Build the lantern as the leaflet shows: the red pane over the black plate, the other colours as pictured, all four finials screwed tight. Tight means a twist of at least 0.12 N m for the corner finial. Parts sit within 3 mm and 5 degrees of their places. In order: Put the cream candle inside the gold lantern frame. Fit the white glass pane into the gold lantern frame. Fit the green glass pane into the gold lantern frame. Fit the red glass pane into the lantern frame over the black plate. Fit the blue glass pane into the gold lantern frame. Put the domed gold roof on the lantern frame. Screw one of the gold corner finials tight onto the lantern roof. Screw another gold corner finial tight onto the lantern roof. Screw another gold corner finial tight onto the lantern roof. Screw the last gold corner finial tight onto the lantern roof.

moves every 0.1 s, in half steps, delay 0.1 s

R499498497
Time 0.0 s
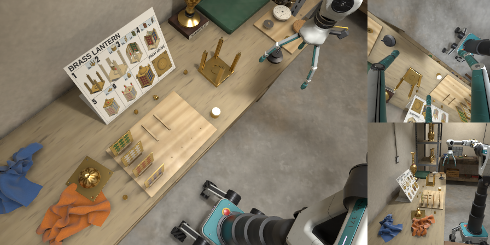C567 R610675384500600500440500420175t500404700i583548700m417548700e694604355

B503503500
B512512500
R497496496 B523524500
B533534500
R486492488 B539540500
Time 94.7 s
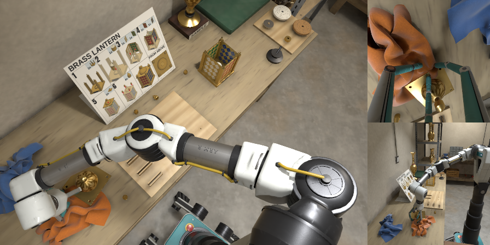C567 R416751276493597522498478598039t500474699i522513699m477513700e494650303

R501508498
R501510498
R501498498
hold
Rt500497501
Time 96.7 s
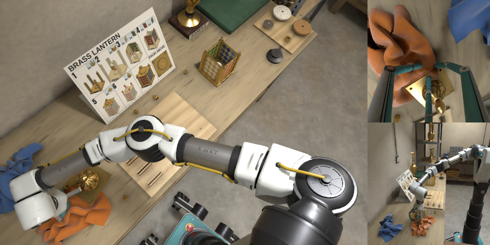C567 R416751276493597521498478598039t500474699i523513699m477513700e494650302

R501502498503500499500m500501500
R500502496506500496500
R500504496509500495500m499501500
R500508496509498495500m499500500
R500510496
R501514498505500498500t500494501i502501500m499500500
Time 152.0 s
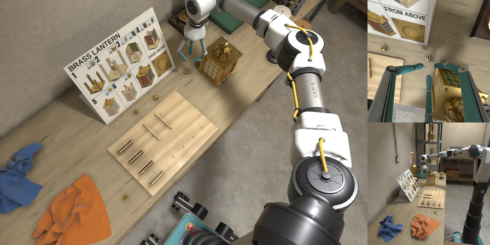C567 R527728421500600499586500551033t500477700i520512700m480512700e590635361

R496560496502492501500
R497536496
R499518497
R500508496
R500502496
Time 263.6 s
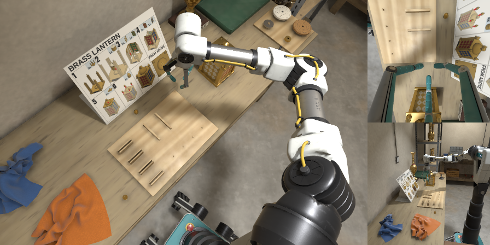C567 R513718384500600500460500591033t500477700i520511700m480512700e600651355

R382542446502396501500
R383542447502398501500
R383544447502400501500
R385548448500402500500
R387552449500406500500
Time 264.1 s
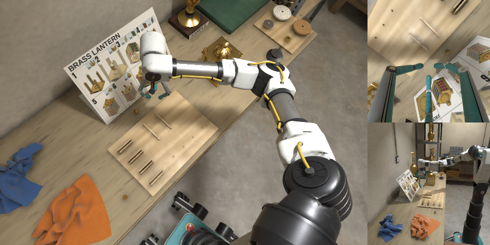C567 R488728373501600500408501539033t500477700i520511700m480512700e577660354

R400552455502418501500
R420550463502434501500
R450542475502456501500
R476532486
R494520495
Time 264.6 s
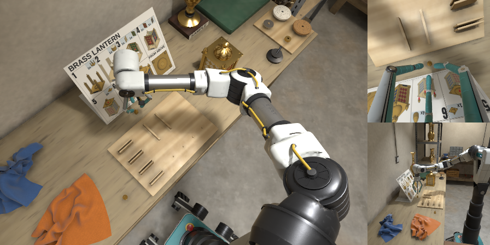C567 R472738366501600500400501495033t500477700i520511700m480512700e562664350

R499512497
R501504498
hold
hold
hold
R501522498499500502500
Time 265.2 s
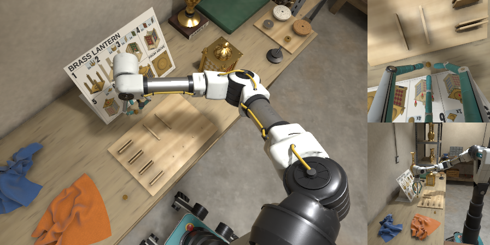C567 R472740366500600500400500495033t500477700i520511700m480512700e562665350

R502546496
R502562496
R502556496
R500538496
hold
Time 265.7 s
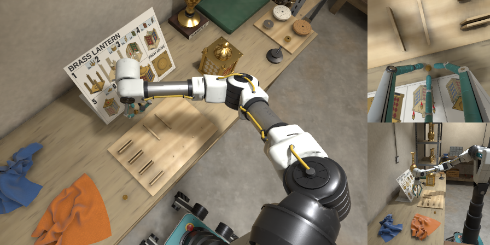C567 R472750366500600499400500495033t500477700i520511700m480512700e562668348

hold
hold
Rt500503500i497498500m503498500
R501498498t500506500i495497500m505497500
hold
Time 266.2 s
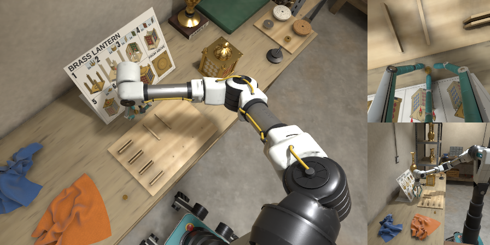C567 R472752366500600500400500495027t500480700i517510700m483510700e562669347

Rt500506500i495497500m505497500
Rt500506500i495497500m505497500
Rt500506500i495497500m505497500
Rt500502499i499499499m501499499
Rt500507497i492495496m508495496
Rt500512495i485491493m516491493
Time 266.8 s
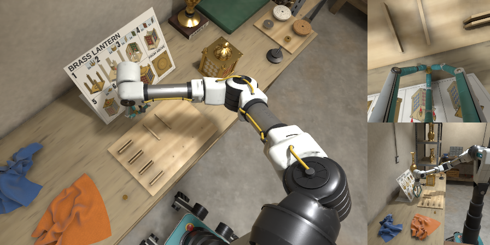C567 R472752366500600500400500495016t500486700i512507699m487507699e562669347

Rt500516494i480489491m520488491
Ri481489492m520488492
Rt500512496i484491494m517489493
Rt500509497i487494495m514491494
R501484498500498500500
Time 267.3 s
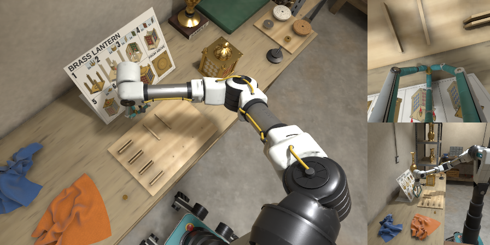C567 R472752366500600500400500495013t500488699i512506699m488508699e562669347

R503460499500494500500i486494495
R509432513502486501500
R521412535502474501500e524452532
R534404557500464500500
R550408576500456500500
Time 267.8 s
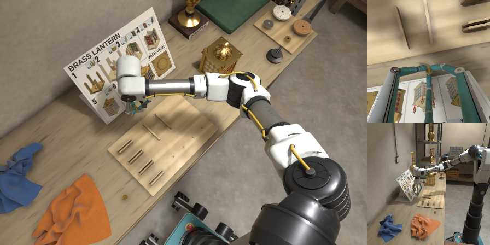C567 R474741370499600500401499485014t500488699i511506699m488508699e565662352

R558418586500452500500
R566426593500450500500
R571434595500450500500
R576440595501448498500i486495495m514490494
R581444593501446498500
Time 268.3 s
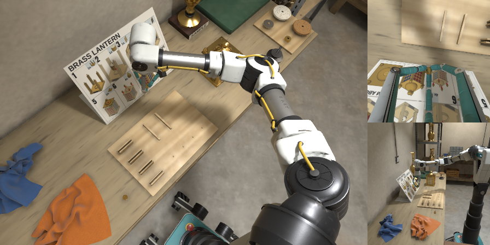C567 R487725389499600500412499452014t500488699i511506699m488508699e575651358

R585446591501446498500
R587450590501446498500
R591452587502444501500
R594456584502444501500
R600458583502444501500t500510497i484494495m517489493
